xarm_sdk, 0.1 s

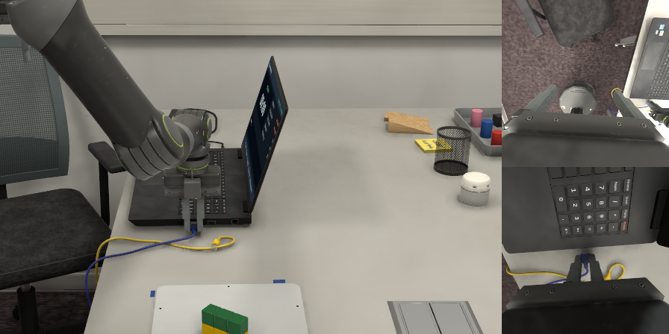R 410 -468 22, 0 0 -100, 5 -100 0, 14. L 604 -53 319, 0 0 -100, 0 -100 0, 110. Camera -1109 -566 778, 92 -1 -38, -1 -100 0
right.set_servo_cartesian([409.5, -468.2, 21.9, -180.0, 0.2, 2.7])
right.set_gripper_position(109)
left.set_servo_cartesian([604.2, -53.2, 318.7, -179.9, 0.1, 0.0])
left.set_gripper_position(850)

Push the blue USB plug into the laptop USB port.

right.set_servo_cartesian([410.5, -468.2, 22.2, -180.0, 0.2, 2.7])
right.set_gripper_position(0)
